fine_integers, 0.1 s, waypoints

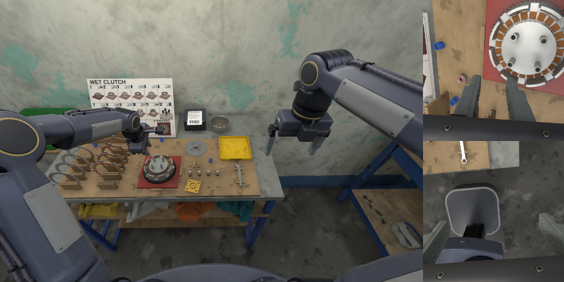R 389 -218 337, 0 0 -100, 0 -100 0, 110. L 578 255 136, 31 -2 -95, -95 1 -31, 30. Base. Camera 54 -1 723, 70 -1 -72, -1 -100 0
38899,-21809,33730,-31404,25,32,11000,57831,25459,13629,-20458,20741,-3369,3017,0,0,0

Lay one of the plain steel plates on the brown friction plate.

38980,-21767,33677,-31411,26,9,11000,51951,33548,13629,-17261,18375,-7829,3317,15,-96,-1
